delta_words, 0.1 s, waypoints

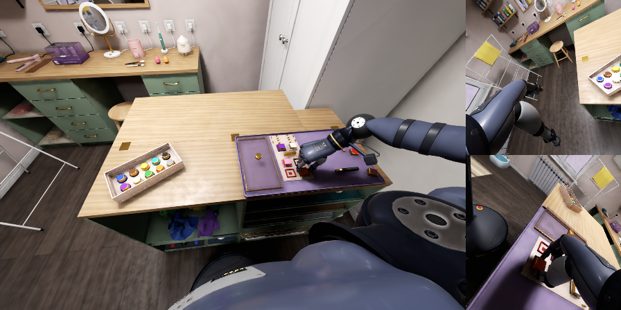R 272 504 332, -1 100 1, -100 -1 -10, 12, tips 16 28 124, 16 65 125, 6 45 63, -10 43 56, -22 42 51. L -514 223 74, 0 100 1, 60 0 -80, 96, tips 15 12 123, 21 -106 124, 4 -106 125, -13 -107 122, -28 -104 102. Camera 532, 0 78 62, 100 0 0

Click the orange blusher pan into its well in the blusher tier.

R down 2 away 2 tipaway 1 tipright 1 close 12t500504499i501496499m500499500r500500500l501499501 L right 1 away 1 tipaway 0
